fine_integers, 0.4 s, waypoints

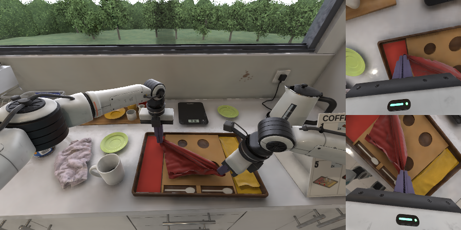R 406 -200 62, 22 16 -96, 57 -82 -1, 2. L 573 34 51, 1 -1 -100, -10 -99 1, 2. Base. Head -3 39. Camera 156 -5 533, 78 -4 -63, -5 -100 0
40551,-19974,6192,-28925,-9001,-3911,204,57342,3370,5125,31238,-1593,116,156,0,0,0,-531,6802

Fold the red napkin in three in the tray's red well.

40119,-19544,5644,-28988,-9000,-3825,0,56928,4150,4810,31307,-1534,181,0,8,-6,-2,-537,6804
